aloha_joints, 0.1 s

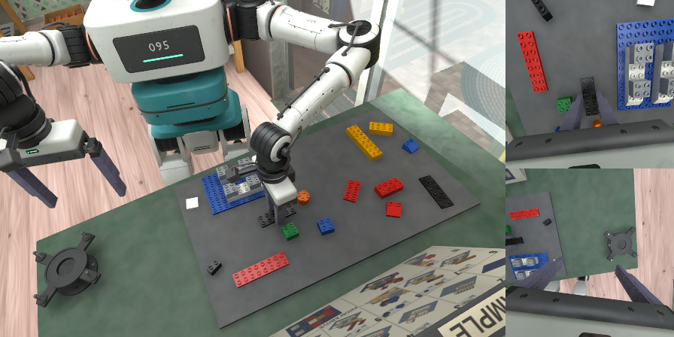R joints 121 29 -103 82 -64 96 -129, 495 -154 237, 0 0 -100, 0 -100 0, 128. L joints 95 44 -102 98 93 -81 -20, 478 216 22, 0 0 -100, -96 -28 0, 31. Torso joints 348. Base. Camera 895 177 718, -64 0 -77, 13 99 -10
[1.656, 0.769, -1.787, 1.710, 1.615, -1.407, -0.353, 0.24, 2.107, 0.505, -1.797, 1.423, -1.117, 1.684, -2.251, 1.00, 0.348, 0.000, 0.000, 0.000]

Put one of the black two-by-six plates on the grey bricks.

[1.660, 0.771, -1.785, 1.715, 1.617, -1.411, -0.341, 0.17, 2.107, 0.506, -1.797, 1.423, -1.117, 1.684, -2.250, 1.00, 0.348, 0.000, 0.000, 0.000]
